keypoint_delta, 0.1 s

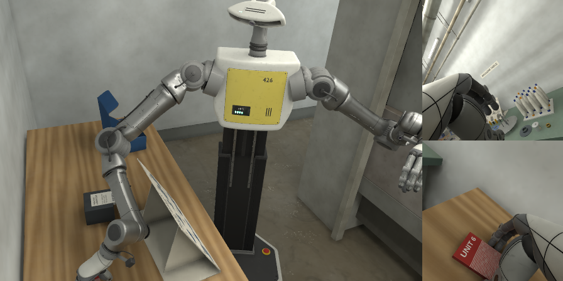R -320 993 716, -1 100 0, -88 -1 -48, 59, tips 12 12 134, 25 87 135, 7 87 135, -11 43 71. L 566 568 777, -39 77 -51, 46 64 61, 34, tips 15 -26 134, 25 -76 136, 6 -76 135, -11 -76 131. Base. Camera 1009, 2 50 87, 100 -5 0

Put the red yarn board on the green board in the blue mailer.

R500502500491500496507499505t500504500i500499500m500499500r500500500 L500500500502503502498497497t500499500i500500500 B500500500
